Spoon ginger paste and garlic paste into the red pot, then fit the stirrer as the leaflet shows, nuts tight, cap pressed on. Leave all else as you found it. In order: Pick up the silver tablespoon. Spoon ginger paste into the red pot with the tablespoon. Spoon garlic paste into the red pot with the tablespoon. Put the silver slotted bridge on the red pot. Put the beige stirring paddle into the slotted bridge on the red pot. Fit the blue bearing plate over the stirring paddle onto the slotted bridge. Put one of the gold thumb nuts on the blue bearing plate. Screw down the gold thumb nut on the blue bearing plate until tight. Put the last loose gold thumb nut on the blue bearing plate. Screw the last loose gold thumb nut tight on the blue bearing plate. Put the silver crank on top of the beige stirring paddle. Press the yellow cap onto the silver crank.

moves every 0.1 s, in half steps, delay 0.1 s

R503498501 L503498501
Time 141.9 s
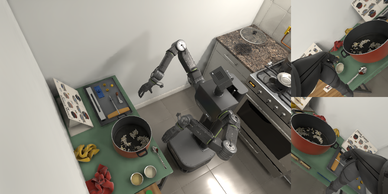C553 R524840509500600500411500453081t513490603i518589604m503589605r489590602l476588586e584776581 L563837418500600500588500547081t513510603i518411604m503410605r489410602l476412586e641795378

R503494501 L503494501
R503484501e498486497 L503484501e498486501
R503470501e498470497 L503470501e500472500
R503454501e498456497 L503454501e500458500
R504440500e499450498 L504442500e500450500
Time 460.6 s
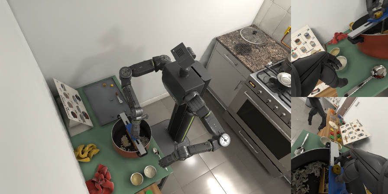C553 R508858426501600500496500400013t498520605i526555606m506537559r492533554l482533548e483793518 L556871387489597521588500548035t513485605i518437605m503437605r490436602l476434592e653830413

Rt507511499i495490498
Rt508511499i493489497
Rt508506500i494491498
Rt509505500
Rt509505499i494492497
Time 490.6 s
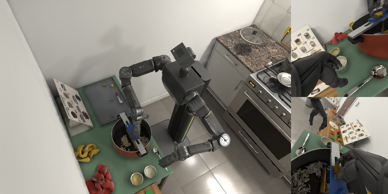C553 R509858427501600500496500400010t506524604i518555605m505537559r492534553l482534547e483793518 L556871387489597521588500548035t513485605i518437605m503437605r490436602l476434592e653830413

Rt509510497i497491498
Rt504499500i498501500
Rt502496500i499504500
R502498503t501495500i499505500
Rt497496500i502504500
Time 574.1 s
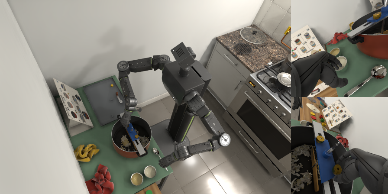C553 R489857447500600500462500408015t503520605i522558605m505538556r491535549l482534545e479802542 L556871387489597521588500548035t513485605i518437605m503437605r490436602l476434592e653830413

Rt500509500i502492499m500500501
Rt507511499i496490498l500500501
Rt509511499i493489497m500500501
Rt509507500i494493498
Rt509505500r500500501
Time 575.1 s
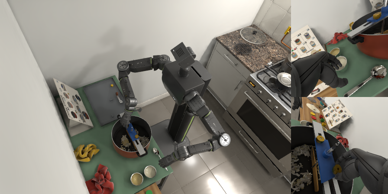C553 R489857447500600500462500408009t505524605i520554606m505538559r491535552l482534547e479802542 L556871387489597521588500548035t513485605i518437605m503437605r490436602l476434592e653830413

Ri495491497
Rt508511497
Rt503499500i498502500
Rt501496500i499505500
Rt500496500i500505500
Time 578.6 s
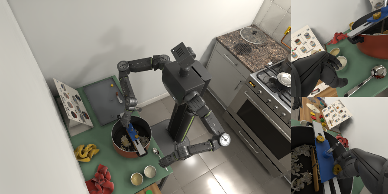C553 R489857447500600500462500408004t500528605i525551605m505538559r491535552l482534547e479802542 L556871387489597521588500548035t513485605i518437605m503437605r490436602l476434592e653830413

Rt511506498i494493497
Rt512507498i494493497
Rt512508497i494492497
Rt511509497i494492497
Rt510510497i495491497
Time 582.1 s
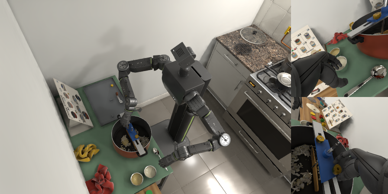C553 R489857447500600500462500408006t497526605i528552605m505538559r491535552l482534547e479802542 L556871387489597521588500548035t513485605i518437605m503437605r490436602l476434592e653830413

Rt510507500i494492498
hold
Rt510506499i495493497
Rt510506499i494493497
Rt511506498i493494497
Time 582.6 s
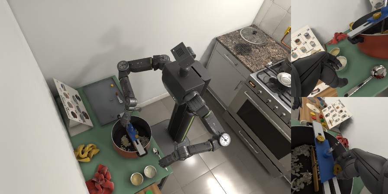C553 R489857447500600500462500408005t501527605i525551605m505538559r491535552l482534547e479802542 L556871387489597521588500548035t513485605i518437605m503437605r490436602l476434592e653830413

Rt512507498i493493497
Rt512508498i494492497
Rt511510497i494491497
Rt510511497i496491497
Rt505501500i496501500
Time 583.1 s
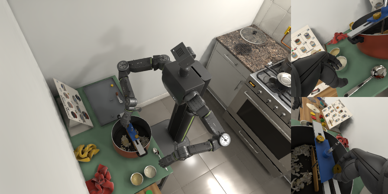C553 R489857447500600500462500408012t509522605i515555605m505538559r491535552l482534547e479802542 L556871387489597521588500548035t513485605i518437605m503437605r490436602l476434592e653830413

Rt504498500i499503500
Rt502496500i499505500
Rt500497500i501504500
Rt493499500i507502500
Rt487503500i513497500
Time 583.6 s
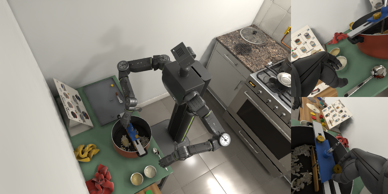C553 R489857447500600500462500408018t513518605i513560606m505538559r491535552l482534547e479802542 L557871387489597521588500548035t513485605i518437605m503437605r490436602l476434592e653830413

Rt485507500i514493500
Rt490509499i509492499
Rt499510499i502491499
Rt506511499i495490498
Rt509511499i494489497
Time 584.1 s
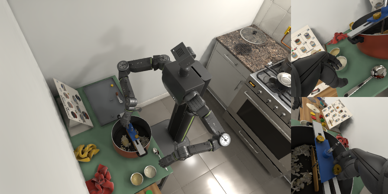C553 R489857447500600500462500408004t498528605i527551605m505538559r491535552l482534547e479802542 L556871387489597521588500548035t513485605i518437605m503437605r490436602l476434592e653830413

Rt509506500i494493498
Rt509505500
Rt510505500i494494498
Rt510506499i494493497
Rt511507498i493493497
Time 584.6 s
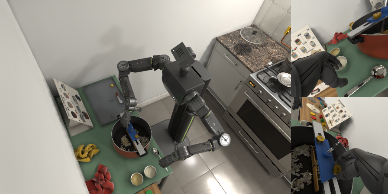C553 R489857447500600500462500408006t502526605i523552606m505538559r491535552l482534547e479802542 L556871387489597521588500548035t513485605i518437605m503437605r490436602l476434592e653830413

Rt512508498i494493497
Rt511509497i494492497
Rt510510497i495491497
Rt509511497
Rt504500500i498502500
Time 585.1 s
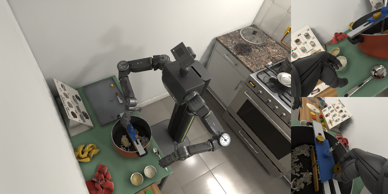C553 R489857448500600500462500408012t511522605i513555605m505538559r491535552l482534547e479802542 L556871387489597521588500548035t513485605i518437605m503437605r490436602l476434592e653830413

Rt502497500i499505500
Rt501497500i500505500
Rt496498500i505503500
R501500502t489501500i511499500
Rt484505500i514494500
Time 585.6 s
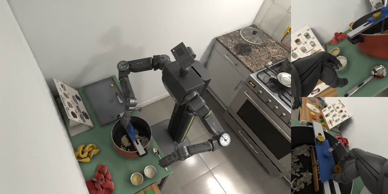C553 R489857447500600500462500408018t511518605i515560605m505538559r491535552l482534547e479802542 L557871387489597521588500548035t513485605i518437605m503437605r490436602l476434592e653830413

Rt487508499i512493500
Rt495509499i505492499
Rt504511499i498491498
Rt508511499i493489497
Rt510507500i494492498
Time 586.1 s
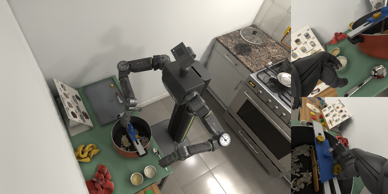C553 R489858447500600500462500408003t499528605i527550605m505538559r491535552l482534547e479802542 L556871387489597521588500548035t513485605i518437605m503437605r490436602l476434592e653830413

hold
Rt510505500i495493498
Rt510506499i494493498
Rt511507498i494494497
Rt511507498i494493497
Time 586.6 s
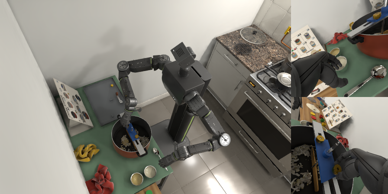C553 R489857447500600500462500408007t502525605i523552606m505538559r491535552l482534547e479802542 L556871387489597521588500548035t513485605i518437605m503437605r490436602l476434592e653830413

Rt511508498i494493497
Rt510510497i494492497
Rt509511497
Rt504500500i497501500
Rt502498500i499504500
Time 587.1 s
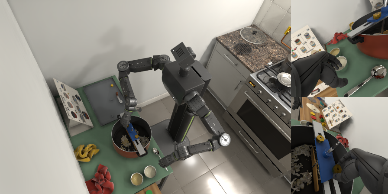C553 R489858447500600500462500408012t510522605i514555605m505538559r491535552l482534547e479802542 L556871387489597521588500548035t513485605i518437605m503437605r490436602l476434592e653830413

Rt502496500i500505500
Rt499498500i503504500
Rt493500500i508500500
Rt487504500i512496500
Rt487507499i512493500
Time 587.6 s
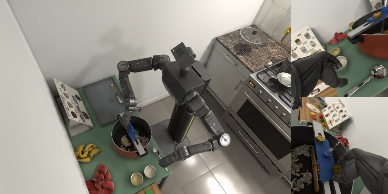C553 R489858447500600500462500408017t507519605i519560605m505538559r491535552l482534547e479802542 L556871387489597521588500548035t513485605i518437605m503437605r490436602l476434592e653830413

Rt493508499i507493499
Rt501510500i500491499
Rt507511500i494490498
Rt508511500i493490498
Rt509507500i495493498
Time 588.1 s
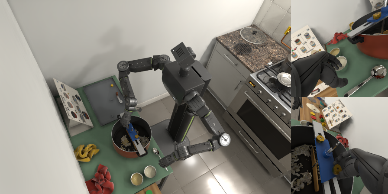C553 R489857447500600500462500408004t499527605i526551605m505538559r491535552l482534547e479802542 L556871387489597521588500548035t513485605i518437605m503437605r490436602l476434592e653830413

hold
hold
Rt508507499i495493497
hold
Rt509507499
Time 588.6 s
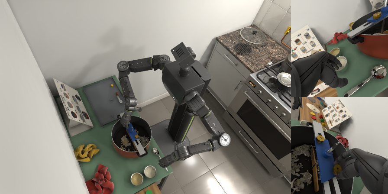C553 R489857447500600500462500408005t501526605i524552605m505538559r491535552l482534547e479802542 L556871387489597521588500548035t513485605i518437605m503437605r490436602l476434592e653830413

hold
Ri496492498
hold
Rt499499500i501501500
Rt497497500i503503500
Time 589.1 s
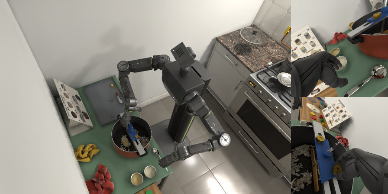C553 R489857447500600500462500408008t503525605i522553606m505538559r491535552l482534547e479802542 L556871387489597521588500548035t513485605i518437605m503437605r490436602l476434592e653830413

Ri504503499
Rt497499500i503501500
Rt497502500i504499500
Rt496503499i503497500
Rt499504499i502496499
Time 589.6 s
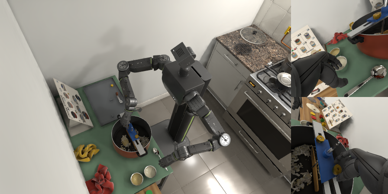C553 R489858447500600500462500408011t498523605i528555606m505538559r491535552l482534547e479802542 L556871387489597521588500548035t513485605i518437605m503437605r490436602l476434592e653830413

Rt502506500i498495499
Rt507508500i495492498
Rt509510500i493490498
Rt510506500i495493498
hold
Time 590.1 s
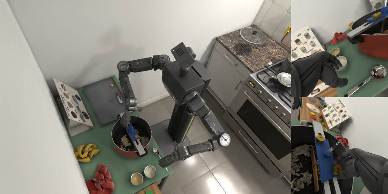C553 R489857447500600500462500408003t499528605i526550605m505538559r491535552l482534547e479802542 L556871387489597521588500548035t513485605i518437605m503437605r490436602l476434592e653830413

Ri496493498
hold
hold
hold
hold
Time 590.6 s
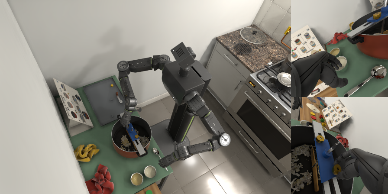C553 R489857447500600500462500408005t501527605i525551605m505538559r491535552l482534547e479802542 L556871387489597521588500548035t513485605i518437605m503437605r490436602l476434592e653830413

hold
hold
Rt505509499
Rt501504500i499497499
Rt497499500i503502500
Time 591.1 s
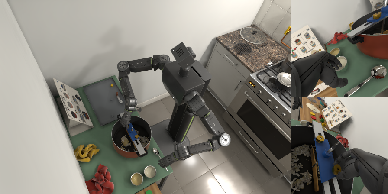C553 R489857447500600500462500408004t500527605i525551605m505538559r491535552l482534547e479802542 L556871387489597521588500548035t513485605i518437605m503437605r490436602l476434592e653830413

Rt497497500i503503500
Rt501495500i500505500
Rt507493500i493507500
Rt512493500i488507500
Rt512495500i488505500
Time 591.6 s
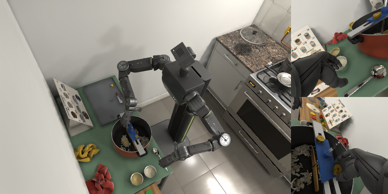C553 R489858447500600500462500408013t502522605i523557605m505538559r491535552l482534547e479802542 L556871387489597521588500548035t513485605i518437605m503437605r490436602l476434592e653830413

Rt500501500i500499500m500500501
Rt504499499i497501500m500499503r500499503l500500501
Ri497501500m500499503
Rr500499503l500500501
Rm500500501l500500501
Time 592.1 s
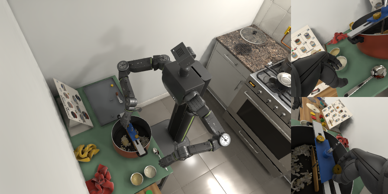C553 R489858447500600500462500408017t511519604i514561606m505537562r491534554l482534548e479802542 L556871387489597521588500548035t513485605i518437605m503437605r490436602l476434592e653830413

Rl500500501
hold
Rl501499502
hold
hold
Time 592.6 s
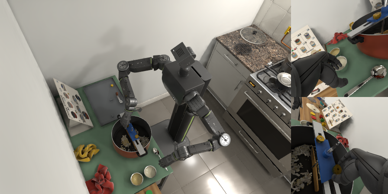C553 R489858447500600500462500408018t512518604i513561606m505537562r491534555l482533549e479802542 L556871387489597521588500548035t513485605i518437605m503437605r490436602l476434592e653830413

Rt501503500i500496500
Rt501504500i500494500
Rt500504500
Rt500499500i500494500
Rt500502500i500496499
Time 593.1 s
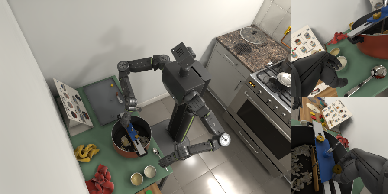C553 R489857447500600500462500408014t513520604i513557606m505537562r491534555l482533550e479802542 L556871387489597521588500548035t513485605i518437605m503437605r490436602l476434592e653830413

Rt501507499i501492498m500500499r500500499l500500499
Rt501510498i501491497m500500497r500500497l500500498
hold
Rt501510498i501491498m500500497l501500498
Rm500500497r500500498l501500498
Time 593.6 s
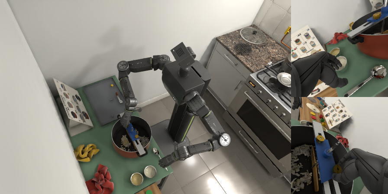C553 R489858447500600500462500408013t513521604i513556605m505537559r491534553l482533548e479802542 L556871387489597521588500548035t513485605i518437605m503437605r490436602l476434592e653830413

Rr500500498
hold
Ri501490497m500500497r500500498l500500498
hold
hold
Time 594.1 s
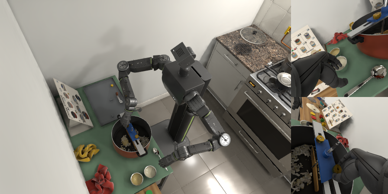C553 R489858447500600500462500408013t512521604i512556605m505537556r492534550l482533546e479802542 L556871387489597521588500548035t513485605i518437605m503437605r490436602l476434592e653830413

Rm500501498r500501498l500501498
Rt501507499i501493499l500501499
Rt501505499i501495499m500500501r500501500
Rm500499502l500500501
Rm500499503
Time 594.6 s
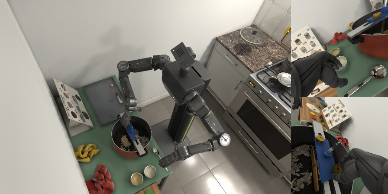C553 R489857447500600500462500408013t512521605i513556606m505537554r492535549l482534544e479802542 L556871387489597521588500548035t513485605i518437605m503437605r490436602l476434592e653830413

Rr500500501l500500502
hold
hold
Rt501508498i501492498
Rt500498500i500502500m500500502r500500501l500500501
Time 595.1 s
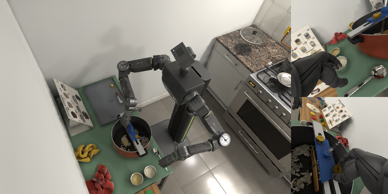C553 R489858447500600500462500408013t512521604i513556606m505537556r492535550l482534546e479802542 L556871387489597521588500548035t513485605i518437605m503437605r490436602l476434592e653830413

Rt499495500i500505500r500500502
Rt495496500i504504500m500500503l500500502
Rt489500500i510500500r500500502
Rt486505500i514495500m500500502
Rt487507500i512493500r500499502l500499501
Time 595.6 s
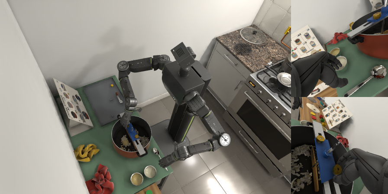C553 R489858447500600500462500408018t505517605i520559606m505536559r492535552l482534548e479802542 L556871387489597521588500548035t513485605i518437605m503437605r490436602l476434592e653830413

Rt495508500i506492500m500500502
Rt503510500i498491499
Rt509512499i494489497r500500501l501500501
Rt510507500i494492498
hold
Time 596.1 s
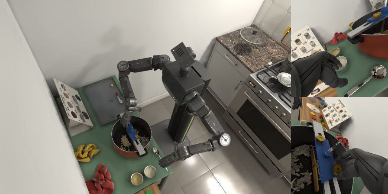C553 R489858447500600500462500408003t499528605i526550605m505536561r492534554l482533549e479802542 L556871387489597521588500548035t513485605i518437605m503437605r490436602l476434592e653830413

Rt509505500i495494498
Rt509505499i494494497
Rt510505498i493494497m500500501
Rt511506498i493493497
Rt511507498i493493497r500500501
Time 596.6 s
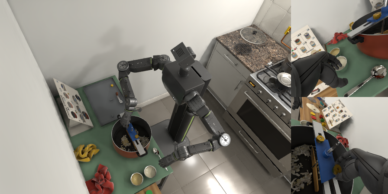C553 R489858447500600500462500408008t504524605i521553606m505536562r492534555l482533549e479802542 L556871387489597521588500548035t513485605i518437605m503437605r490436602l476434592e653830413

Rt511509497i494492497
hold
Rt505499500i497501500
Rt503497500i498504500l500500501
Rt502495500i499505500
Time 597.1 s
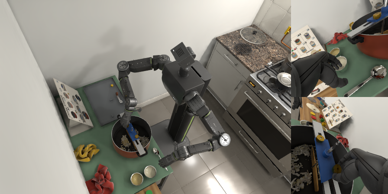C553 R489858447500600500462500408014t512520605i513556606m505536562r492534555l482533550e479802542 L556871387489597521588500548035t513485605i518437605m503437605r490436602l476434592e653830413

Rt499496500i501504500
Rt492499500i508501500
Rt486503500i514497500
Rt484507500i515493500
Rt490508500i509492500
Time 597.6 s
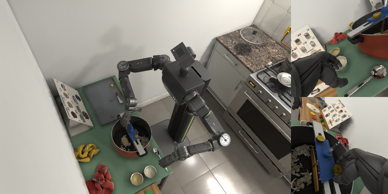C553 R489858447500600500462500408017t503518605i523559606m505537562r492534556l482533550e479802542 L556871387489597521588500548035t513485605i518437605m503437605r490436602l476434592e653830413

Rt499510500i501491499
Rt507512500i495489498
Rt509511499i493489497
Rt509506500i495493498
Ri495494498
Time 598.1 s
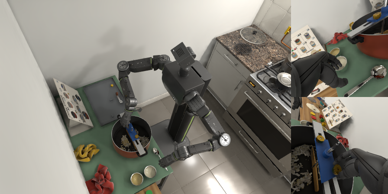C553 R489858447500600500462500408003t499528605i526549605m505537562r492534556l482533550e479802542 L556871387489597521588500548035t513485605i518437605m503437605r490436602l476434592e653830413

Rt509504499i494494497
Rt510505498i493494497
Rt511505498i493494497
Rt511507497i493493497
Rt511508497i494492497
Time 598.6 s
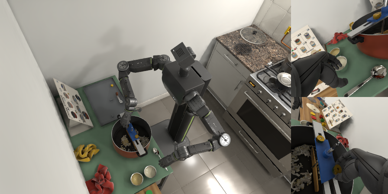C553 R489858447500600500462500408009t505523605i520553606m505537562r492534556l482533550e479802542 L556871387489597521588500548035t513485605i518437605m503437605r490436602l476434592e653830413

Rt510509498i495492498
hold
R502498503t503498500i498503500
Rt502495500i499505500
Rt500495500i499505500
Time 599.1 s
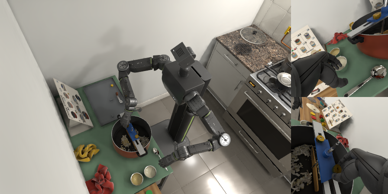C553 R489858447500600500462500408014t513520605i513557606m505537562r492534556l482533550e479802542 L556871387489597521588500548035t513485605i518437605m503437605r490436602l476434592e653830413

Rt495497500i505503500
Rt487501500i511499500
Rt484506500i515494500
Rt487509500i511492500
Rt496509499i505492499
